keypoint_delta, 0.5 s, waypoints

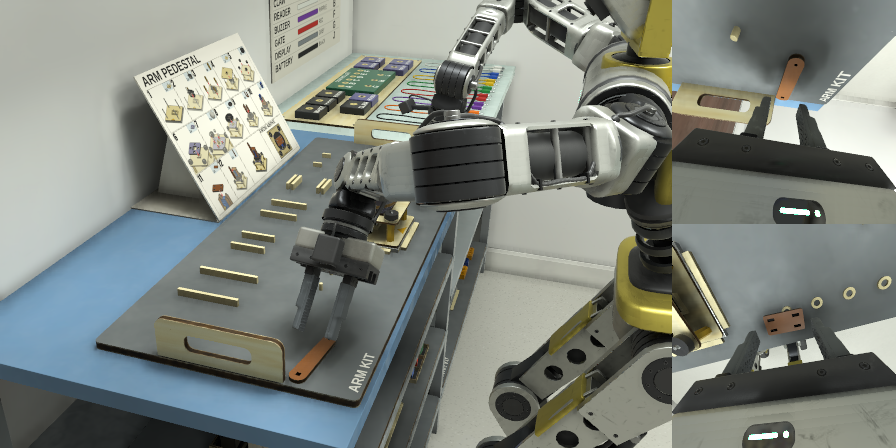R 192 535 1270, -12 99 5, 38 0 93, 73. L -21 526 769, -28 77 -57, 90 -1 -45, 37. Base. Camera 588, 0 44 90, 100 -1 0

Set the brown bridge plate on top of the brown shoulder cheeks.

R500500500 L490512480498500500498500501 B500500500
